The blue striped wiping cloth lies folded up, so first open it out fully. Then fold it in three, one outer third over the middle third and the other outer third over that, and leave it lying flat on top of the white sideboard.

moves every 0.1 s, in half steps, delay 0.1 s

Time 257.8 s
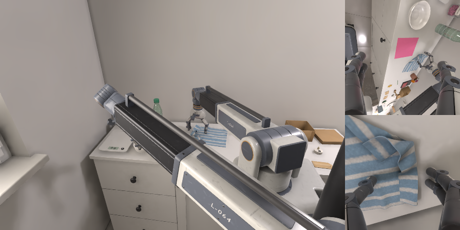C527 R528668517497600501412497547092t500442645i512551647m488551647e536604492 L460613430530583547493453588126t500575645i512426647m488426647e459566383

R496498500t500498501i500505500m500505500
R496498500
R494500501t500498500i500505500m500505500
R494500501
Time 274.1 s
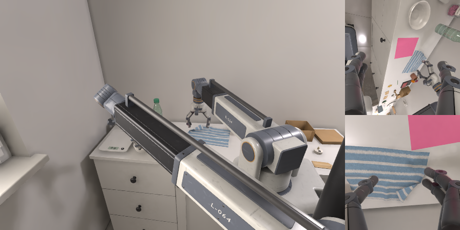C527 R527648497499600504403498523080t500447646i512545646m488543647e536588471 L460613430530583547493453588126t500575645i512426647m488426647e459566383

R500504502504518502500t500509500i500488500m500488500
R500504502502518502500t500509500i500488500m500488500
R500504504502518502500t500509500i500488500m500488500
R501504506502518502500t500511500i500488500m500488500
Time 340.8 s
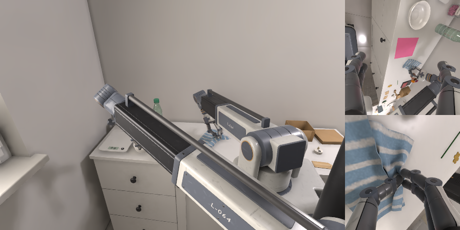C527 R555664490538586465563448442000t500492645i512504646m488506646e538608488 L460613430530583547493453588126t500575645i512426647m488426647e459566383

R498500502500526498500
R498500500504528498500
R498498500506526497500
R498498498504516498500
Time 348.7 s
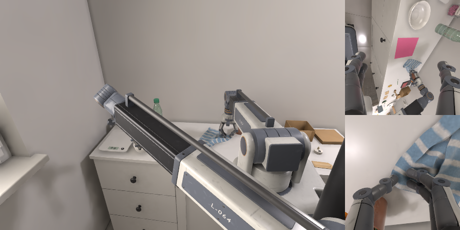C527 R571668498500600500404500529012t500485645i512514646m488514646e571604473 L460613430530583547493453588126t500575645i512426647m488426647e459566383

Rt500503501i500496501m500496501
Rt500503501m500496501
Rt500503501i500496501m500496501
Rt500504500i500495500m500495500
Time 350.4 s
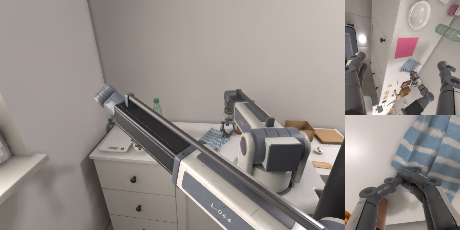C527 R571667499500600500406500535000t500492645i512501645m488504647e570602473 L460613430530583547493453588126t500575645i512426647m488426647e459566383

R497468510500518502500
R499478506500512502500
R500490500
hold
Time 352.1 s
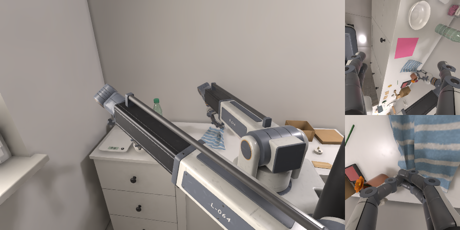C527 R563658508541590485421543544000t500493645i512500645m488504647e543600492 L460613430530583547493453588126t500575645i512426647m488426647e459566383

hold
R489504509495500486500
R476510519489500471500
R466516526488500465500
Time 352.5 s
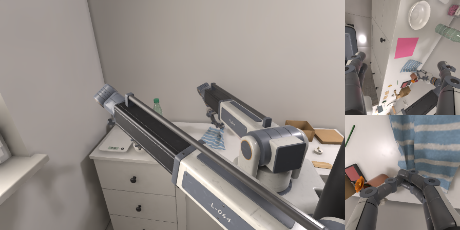C527 R562658509547587483424549543000t500493645i512500645m488504647e537604497 L460613430530583547493453588126t500575645i512426647m488426647e459566383

R468518525489500467500
R468518523489500469500
R470516521489500471500
R481510512494500482500
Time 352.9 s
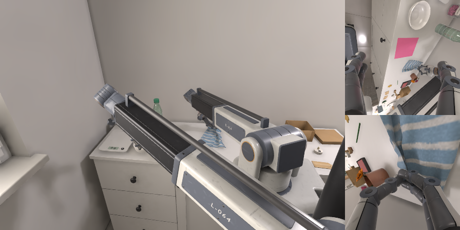C527 R556662514564573476437568538000t500493645i512500645m488504647e525612505 L460613430530583547493453588126t500575645i512426647m488426647e459566383

R494502505
hold
hold
R502498498500500500500
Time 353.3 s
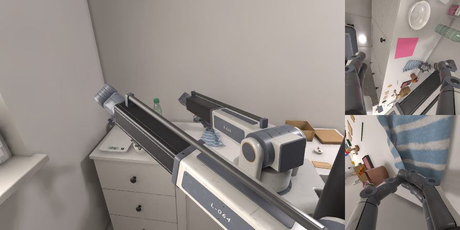C527 R554663516570567475443573536000t500493645i512500645m488504647e520617508 L460613430530583547493453588126t500575645i512426647m488426647e459566383

hold
R498498498501500506500
R494502501504498516500
R492504505506496523500
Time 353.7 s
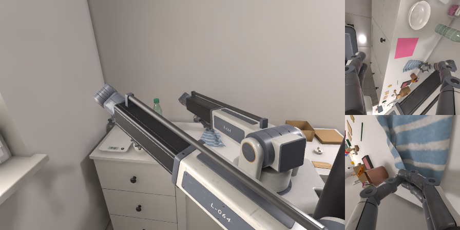C527 R554664516569568475441573536000t500493645i512500645m488504647e520617508 L460613430530583547493453588126t500575645i512426647m488426647e459566383

R490506505507496525500
R490504503506498519500
R494500501503498510500
hold
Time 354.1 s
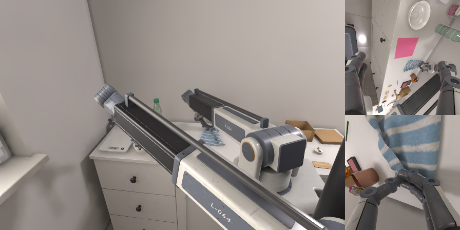C527 R551666517557580479430560538000t500493645i512500645m488504647e524612506 L460613430530583547493453588126t500575645i512426647m488426647e459566383

hold
R500492500
R498488500t500505497i500500499m500495497
R496486500t500497500i500508501m500504499
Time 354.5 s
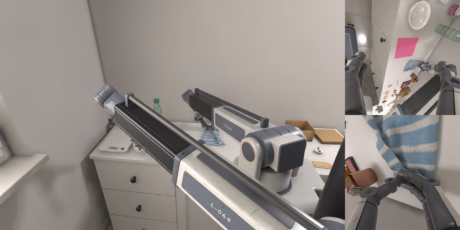C527 R551665517557580480429560537000t500493645i512500645m488504647e524612506 L460613430530583547493453588126t500575645i512426647m488426647e459566383

R496486498m500505499
R496486500t500488501i500515502m500513500
R494488501m500512500
R494488501t500492500m500508500
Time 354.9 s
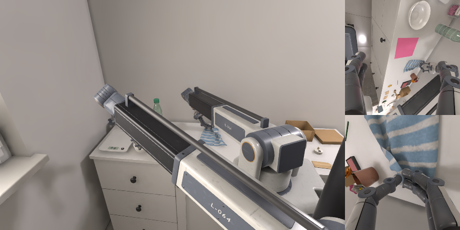C527 R550663518557580480429560537007t500487645i512511646m488512646e523610507 L460613430530583547493453588126t500575645i512426647m488426647e459566383

R496484500500500502500t500498500
R496466498505500514500
R495450494509500525500
R497444474511500533500
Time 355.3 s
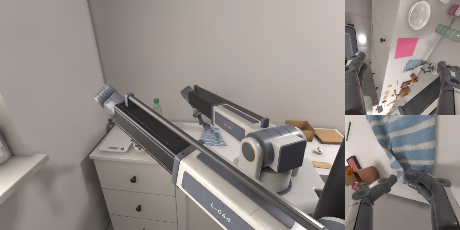C527 R548660518554582481427557538018t500482645i512516647m488517646e524606506 L460613430530583547493453588126t500575645i512426647m488426647e459566383

R497448452512498537500
R498458424512496537500
R498466402512496537500
R499472392512496537500
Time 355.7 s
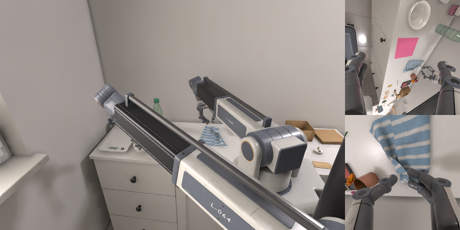C527 R547650509531594489415533541017t500482645i512517647m488517646e535591492 L460613430530583547493453588126t500575645i512426647m488426647e459566383

R499474392512496535500
R498476406511496531500
R498480424509498525500
R500488456503498514500
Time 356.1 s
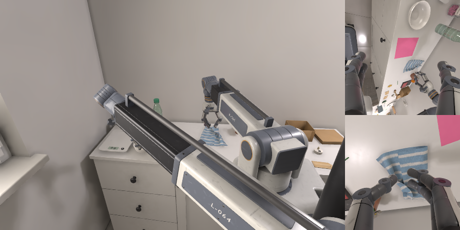C527 R546645488506600499408506540017t500482645i512517647m488517646e547585464 L460613430530583547493453588126t500575645i512426647m488426647e459566383

R501494486501500506500
hold
hold
R513504505500492500500t500496500i500504499m500504500
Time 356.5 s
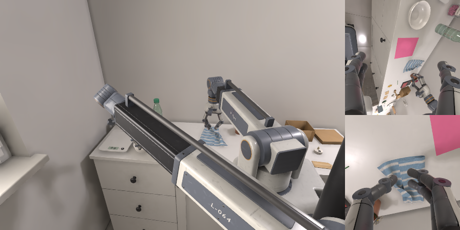C527 R545643482500600501408499539017t500482645i512517647m488517646e551584457 L460613430530583547493453588126t500575645i512426647m488426647e459566383

R523512512500486500500t500487500i500513499m500512500
R526516515500484498500t500483500i500517500m500517500
R526514515500484498500
R526514515500484500500m500508500
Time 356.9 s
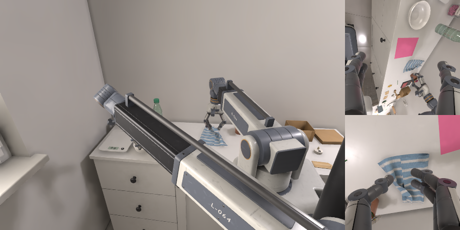C527 R550646485500600500405500530042t500469646i512529646m488529646e554587461 L460613430530583547493453588126t500575645i512426647m488426647e459566383

R528514515500484500500
R528514515500484500500
R526514513500484500500
R526514515500484500500
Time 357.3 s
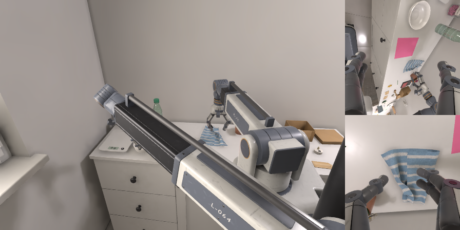C527 R555650489500600500402500519052t500465645i512534647m488534646e559589464 L460613430530583547493453588126t500575645i512426647m488426647e459566383

R526514515502482500500
R526514515502484500500
R526514513500486498500
R515508509500490498500
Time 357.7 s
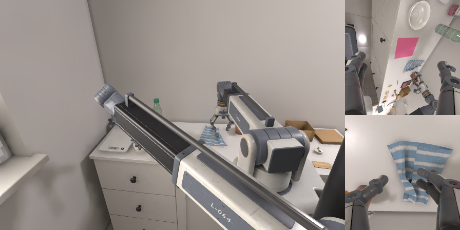C527 R560653492499600500400499508052t500465645i512534647m488534646e562592467 L460613430530583547493453588126t500575645i512426647m488426647e459566383

hold
hold
R497500494500502500500t500504500i500496500m500496500
R495506490500504500500t500512500i500488500m500488500
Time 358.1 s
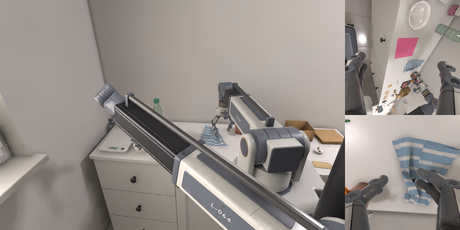C527 R562655493500600500400500504052t500465645i512534647m488534646e563593468 L460613430530583547493453588126t500575645i512426647m488426647e459566383

R493510489500506500500t500512500i500488500
R491510489502506500500t500504499i500497499m500497499
R491508489500506502500t500513496i500489497m500490497
R493508489500504502500t500504499i500497499m500498499
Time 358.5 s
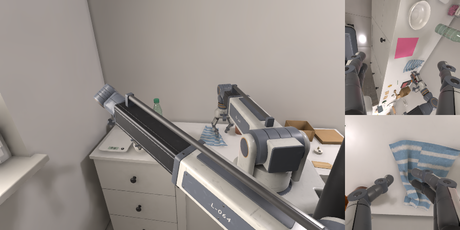C527 R560657492500600500400500507031t500475645i512524647m488524646e562594466 L460613430530583547493453588126t500575645i512426647m488426647e459566383

R493510491500504500500t500515496i500488497m500489498
R493510491500504500500t500497502i500501502m500501502
R495516492500504500500t500505499i500496500m500496500
R495522492500504500500t500493503i500505502m500504502
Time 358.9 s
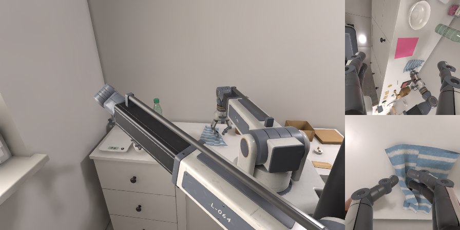C527 R558660490500600500401500511017t500484643i512517645m488518645e561597465 L460613430530583547493453588126t500575645i512426647m488426647e459566383

R497528494
R500530498
R500520498
hold
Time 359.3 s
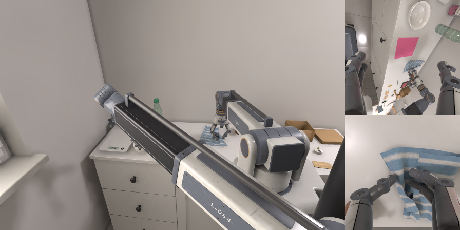C527 R558666489500600500401500512024t500479645i512520646m488520646e560602464 L460613430530583547493453588126t500575645i512426647m488426647e459566383

Rt500499500
hold
Rt500504500i500496500m500496500
Rt500505500i500495500m500495500
Rt500505500
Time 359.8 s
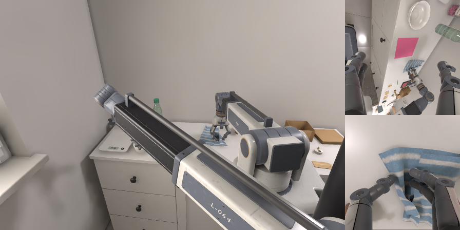C527 R558667489500600500401500512023t500480646i512519647m488519647e560602464 L460613430530583547493453588126t500575645i512426647m488426647e459566383

Rt500505500i500495500m500495500
Rt500505500i500495500m500495500
Rt500505500i500495500m500495500
Rt500505500i500495500m500495500
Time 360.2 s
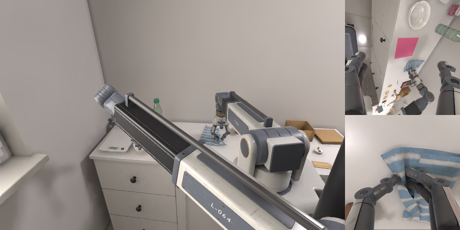C527 R558667489500600500401500512011t500486646i512514647m488514647e560602464 L460613430530583547493453588126t500575645i512426647m488426647e459566383

Rt500505500i500495500m500495500
Rt500505500i500495500m500495500
Rt500505500i500495500m500495500
Rt500505500i500495500m500495500
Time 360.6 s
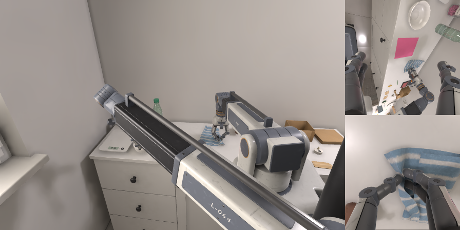C527 R558667489500600500401500512000t500491646i512508647m488508647e560602464 L460613430530583547493453588126t500575645i512426647m488426647e459566383

Rt500506500i500495500m500494500
Rt500507499i500494499m500493499
Rt500504499i500497499m500497499
Rt500508496i500493497m500493497
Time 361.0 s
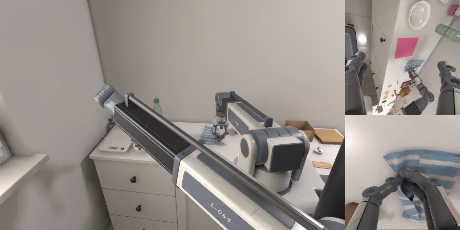C527 R558667489500600500401500512000t500493647i512507648m488507648e560602464 L460613430530583547493453588126t500575645i512426647m488426647e459566383

Rt500512495i500491496m500490496
Rt500513494i500489496m500489495
hold
hold
R492486501497506486500
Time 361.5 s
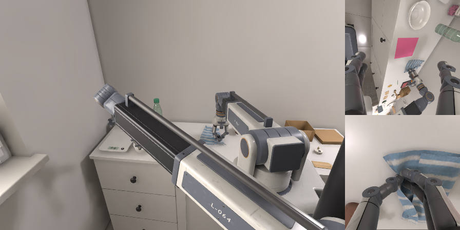C527 R558667489500600500401500512000t500493647i512506648m488506648e560602464 L460613430530583547493453588126t500575645i512426647m488426647e459566383

R484474504493512475500
R477472506493514469500
R474478505493514467500
R470484505492512465500
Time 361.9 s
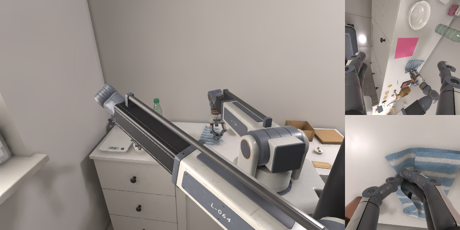C527 R555663490518598495404518520000t500493647i512506648m488506648e547600470 L460613430530583547493453588126t500575645i512426647m488426647e459566383

R471486507495510466500
R482490504498506478500
hold
hold
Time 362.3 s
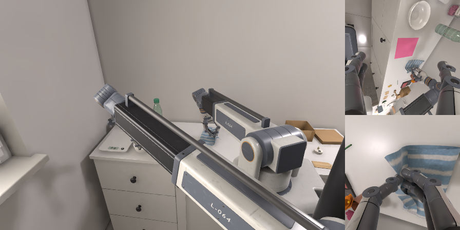C527 R550661491536593490410537524000t500493647i512506648m488506648e536601474 L460613430530583547493453588126t500575645i512426647m488426647e459566383

hold
R500498498
R494496501497502494500
R480492504494504484500
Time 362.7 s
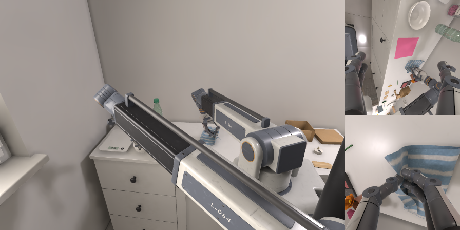C527 R550661491536593490411538524000t500493647i512506648m488506648e536601473 L460613430530583547493453588126t500575645i512426647m488426647e459566383

R471492507491504475500
R465494508491506471500
R463500510493506471500
R463508510493502471500
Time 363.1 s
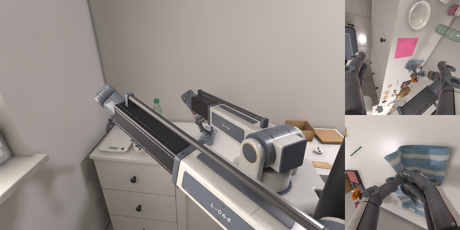C527 R544660493552584483420555525000t500493647i512506648m488506648e524604480 L460613430530583547493453588126t500575645i512426647m488426647e459566383

R467514509493500473500
R471518507496500476500
R478516504498500484500
R490506501499500492500
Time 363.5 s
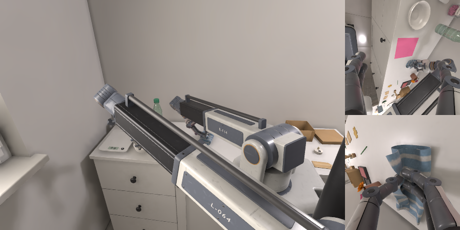C527 R538663495567572479432570523000t500493647i512506648m488506648e510613486 L460613430530583547493453588126t500575645i512426647m488426647e459566383

hold
hold
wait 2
R500496500t500510495i500493496m500492496
R496494500t500500497i500502498m500501498
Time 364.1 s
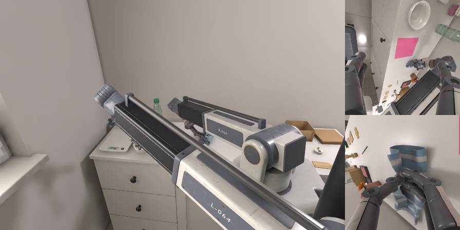C527 R537664495568570479433571522000t500493647i512506648m488506648e507615486 L460613430530583547493453588126t500575645i512426647m488426647e459566383

R492494501502500500500t500500498i500501499m500500499
R490494501t500490499i500510499m500509499
R490492501502498502500t500487500i500512500m500513500
R486490501504498502500
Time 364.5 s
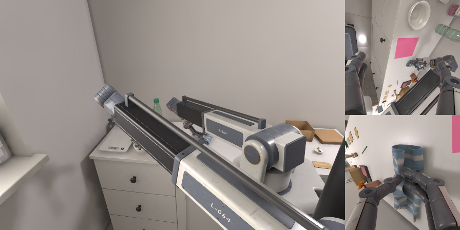C527 R535663496568570480433571523004t500489645i512510647m488509646e506615487 L460613430530583547493453588126t500575645i512426647m488426647e459566383

R484488504t500495500i500505500m500506500
R484484504504500502500t500500499m500501500
R486480503504500504500t500502500i500499500
R490470501504500516500
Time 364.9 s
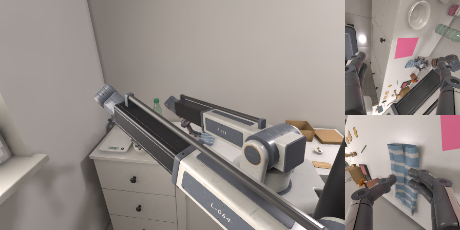C527 R532661497567572482432570524020t500481645i512518647m488518646e503613487 L460613430530583547493453588126t500575645i512426647m488426647e459566383

R496460500505500528500t500495500i500505500m500505500
R504456502505500534500t500486500i500514500m500513500
R511460505505500534500t500485500i500515500m500515500
R519466508507500533500
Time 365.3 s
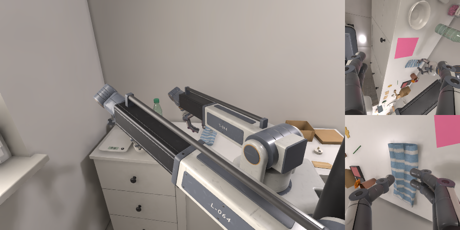C527 R531654498552584485420554526033t500474645i512524647m488524647e509602485 L460613430530583547493453588126t500575645i512426647m488426647e459566383

R525470511509502533500
R531476513510500535500t500498500
R536482516509500533500
R538484516511500533500
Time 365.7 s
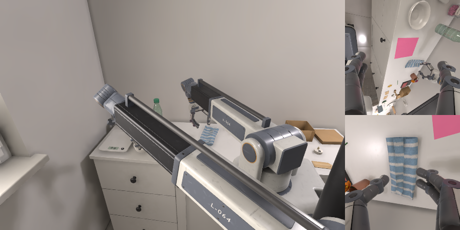C527 R536649501529595491410531529049t500466645i512532647m488533646e524591484 L460613430530583547493453588126t500575645i512426647m488426647e459566383

R538484516511500533500
R540482516511500533500
R538486516509500531500
R523490508506500519500
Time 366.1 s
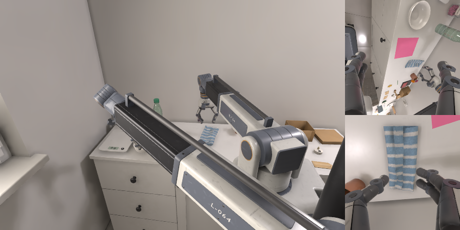C527 R543646506506600498405506531049t500466645i512533647m488533646e543586482 L460613430530583547493453588126t500575645i512426647m488426647e459566383

R508494501
hold
R500498498
R500498498500504500500t500504500i500496500m500496500
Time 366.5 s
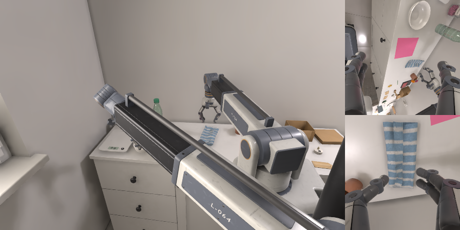C527 R545646507500600500405500531049t500466645i512533647m488533646e549585482 L460613430530583547493453588126t500575645i512426647m488426647e459566383

R506502501500522500500t500505500i500495500m500495500
R510506503500544500500t500505500i500495500
R513508505500556500500t500505500i500495500m500495500
R513508507500558500500t500505500i500495500m500495500
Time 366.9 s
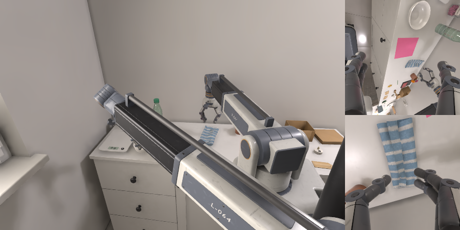C527 R546647507500600500414500551041t500471646i512528647m488529647e550586482 L460613430530583547493453588126t500575645i512426647m488426647e459566383

R515510507500558500500t500505500i500495500m500495500
R515510505502558500500t500505500i500495500m500495500
R515508505502556500500t500505500i500495500m500495500
R515508505500556502500t500505500i500495500m500495500
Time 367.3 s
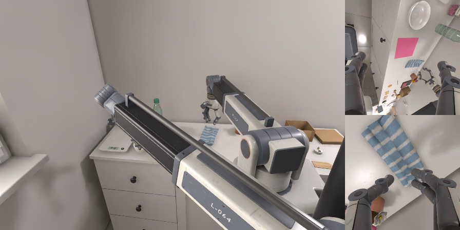C527 R549650509500600500443500582029t500477646i512523647m488523646e552588484 L460613430530583547493453588126t500575645i512426647m488426647e459566383

R513508507500558502500t500505500i500495500m500495500
R513508507500558500500t500505500i500495500m500495500
R513508505500556500500t500505500i500495500m500495500
R515508505500556500500t500505500i500495500m500495500
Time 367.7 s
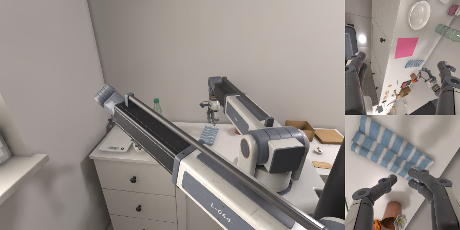C527 R552652511500600500482500598018t500482646i512517647m488518646e555590486 L460613430530583547493453588126t500575645i512426647m488426647e459566383

R515508505500558500500t500505500i500495500m500495500
R513508507500558500500t500505500i500495500m500495500
R513508507500556500500t500505500i500495500m500495500
R513508505502556500500t500505500i500494500m500495500
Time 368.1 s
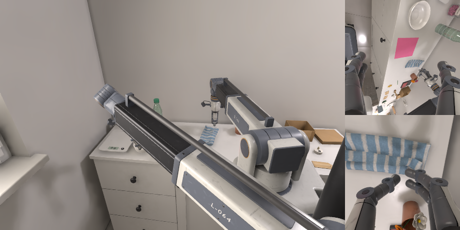C527 R555655513500600500529500596005t500489646i512511647m488511647e557593488 L460613430530583547493453588126t500575645i512426647m488426647e459566383

R513508505502558500500t500505500i500494500m500495500
R515508505500558500500t500504500i500495500m500495500
R515510507500556502500t500501500i500498500m500499500
R515510507500556502500t500508496i500493497m500493497
